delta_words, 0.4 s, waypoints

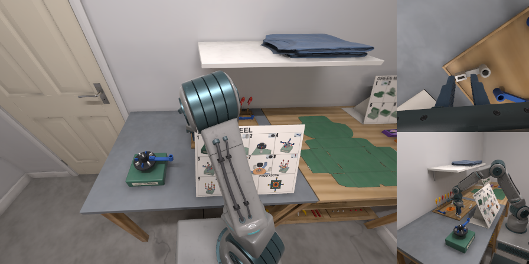R -11 551 536, 2 100 2, 47 -3 88, 25. Base. Camera 616, 0 69 72, 100 0 0

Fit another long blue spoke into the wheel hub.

R right 60 down 3 away 33 tipnear 1 ccw 28 tipright 1 B500500500
